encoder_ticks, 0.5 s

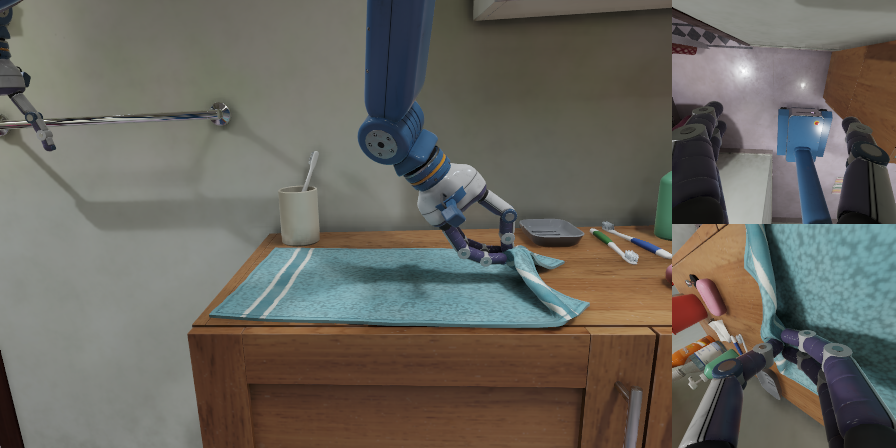R joints 128 47 96 -115 -48 -30, 512 -610 53, 15 -64 -75, 12 77 -63, 0, tips 0 -9 146, 12 5 146, -12 5 147. L joints 131 0 65 0 -65 90, 659 225 220, 0 0 -100, 0 -100 0, 126, tips 0 75 145, 12 -74 147, -12 -74 147. Torso joints 737. Camera -153 -452 267, 96 11 -25, 10 -99 -5
3506,2586,3139,742,1498,1710,0,0,-9,146,12,5,146,-12,5,147,3541,2049,2791,2048,1309,3070,126,0,75,145,12,-74,147,-12,-74,147,737

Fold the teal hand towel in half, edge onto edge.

3479,2312,3253,826,1395,1911,0,0,23,125,12,-16,134,-12,-21,133,3540,2049,2788,2048,1307,3070,126,0,75,145,12,-74,147,-12,-74,147,737
